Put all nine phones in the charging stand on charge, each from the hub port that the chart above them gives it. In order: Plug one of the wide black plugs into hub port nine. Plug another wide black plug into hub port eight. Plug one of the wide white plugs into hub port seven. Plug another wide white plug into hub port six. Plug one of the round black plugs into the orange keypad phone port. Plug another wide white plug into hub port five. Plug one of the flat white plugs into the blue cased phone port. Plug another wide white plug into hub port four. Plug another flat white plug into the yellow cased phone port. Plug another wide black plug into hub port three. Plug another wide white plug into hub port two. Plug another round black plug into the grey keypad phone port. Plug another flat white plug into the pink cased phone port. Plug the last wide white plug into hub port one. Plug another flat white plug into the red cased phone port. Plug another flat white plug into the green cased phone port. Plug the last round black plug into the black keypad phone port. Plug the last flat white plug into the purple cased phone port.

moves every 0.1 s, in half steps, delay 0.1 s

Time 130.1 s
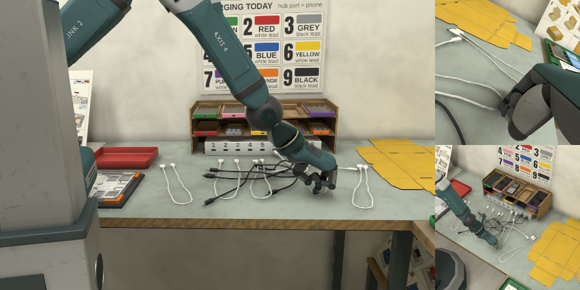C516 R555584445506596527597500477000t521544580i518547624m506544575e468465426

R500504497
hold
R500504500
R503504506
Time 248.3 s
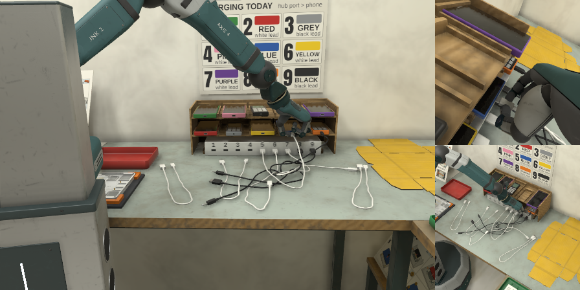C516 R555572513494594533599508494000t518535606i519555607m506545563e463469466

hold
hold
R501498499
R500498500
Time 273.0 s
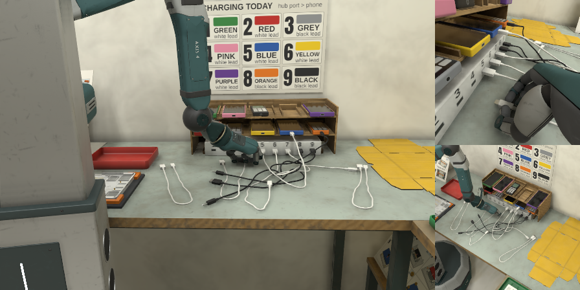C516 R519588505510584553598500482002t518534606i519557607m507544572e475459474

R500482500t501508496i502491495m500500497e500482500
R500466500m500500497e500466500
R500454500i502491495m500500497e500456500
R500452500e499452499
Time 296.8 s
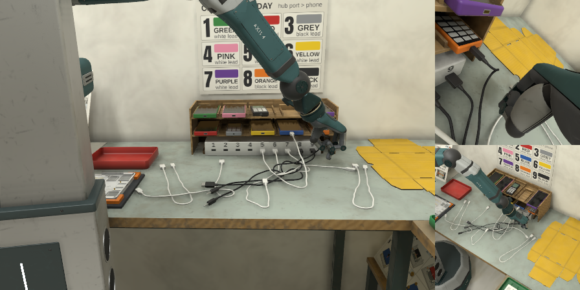C516 R575579491498599510599500512000t523546582i517552625m506544578e486466462

R500510500i500499500m500500498
R500518500i500498500
R500522500
R499522499
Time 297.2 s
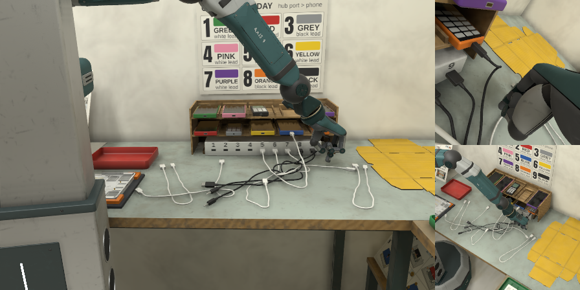C516 R575582491498599510599500512000t521544580i517549625m506544574e486468462

R499514499
hold
R500500500
Ri500499500
R500500497
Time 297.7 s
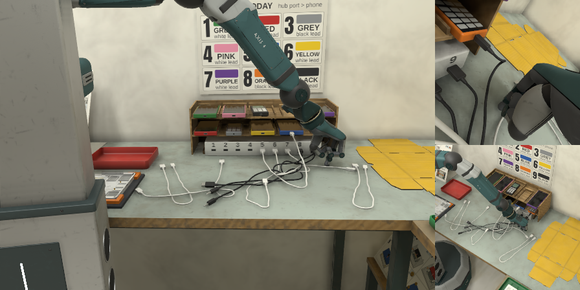C516 R575584491498599510599500512000t521544580i517548625m506544574e487470463

R500500486500502500500
R499498475500504500500i500501500
R499498469500504500500
R498500468500504500500
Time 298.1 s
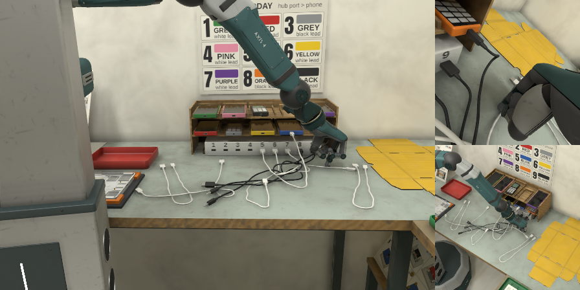C516 R575584487499599510600500510000t521544580i518546624m506544574e487469461

R498500468500504500500i500502501
R498500468500506500500i500502501
R498500468500506500500
R498500468500504500500
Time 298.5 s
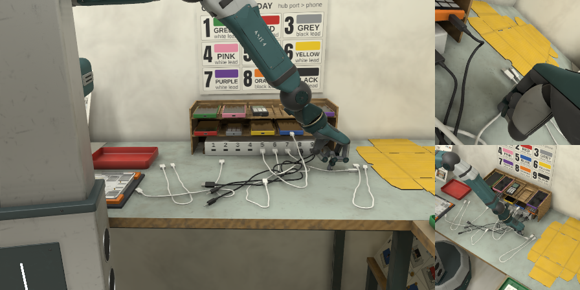C516 R574584481499599510600500507000t521544580i518547624m506544574e487467458

R498500468500504500500
R498500468500506500500
R495500468
R495500468500504500500
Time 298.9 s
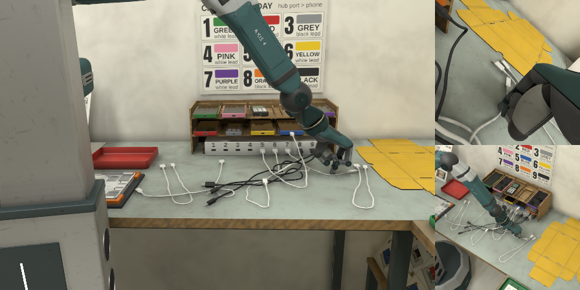C516 R574584474500599510600500502000t521544580i518548625m506544574e488466455

R496500466500506500500i499500500
R495500468500506500500
R495500468500506500500
R496500469
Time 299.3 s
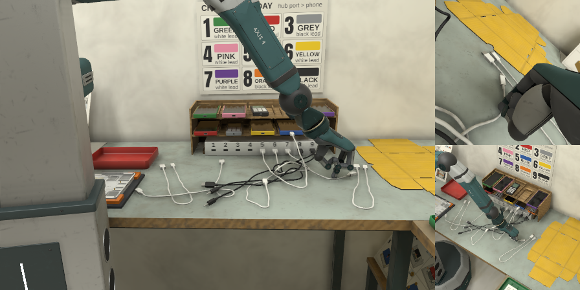C516 R572584467500599511600500498000t521544580i517548625m506544574e488464452

R498500482500502500500
hold
R500500497
hold
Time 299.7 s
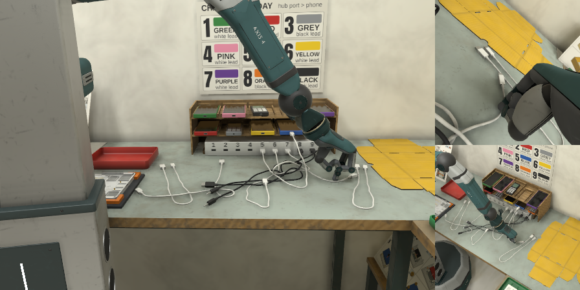C516 R572584464501599510600500497000t521544580i517548624m506544574e488463450

hold
hold
R494500489500502500500
R491500478500504500500
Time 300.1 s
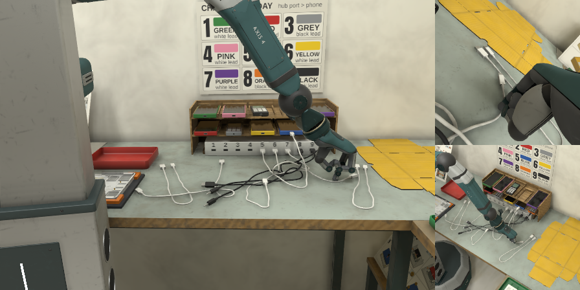C516 R572584463501599510600500497000t521544580i517548624m506544574e488463450

R488500472500506500500
R488500472i500501500
R488500472500504500500
R488500472500506500500
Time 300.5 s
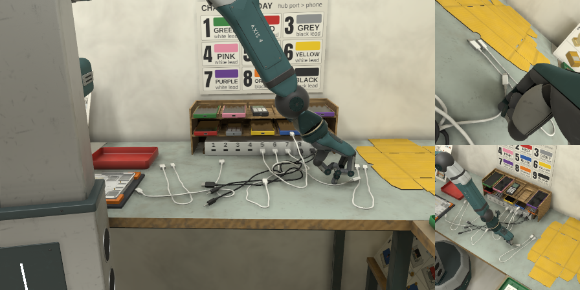C516 R569584457501599510600500493000t521544580i517547624m506544574e488461447

R485500472i500502501
R487498476500504500500i500502501
R493496487
R501490499
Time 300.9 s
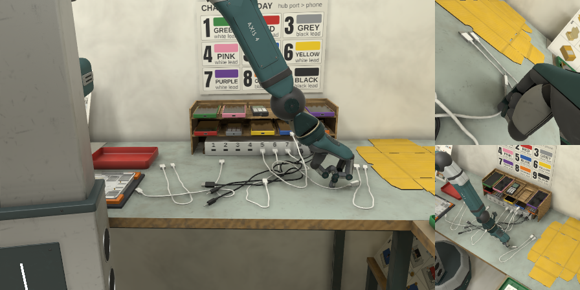C516 R567584452502599511599500490000t521544580i518547624m506544574e487459444

R504484504
R507480510499498501500
R515476517500498500500
R523474525503500500500
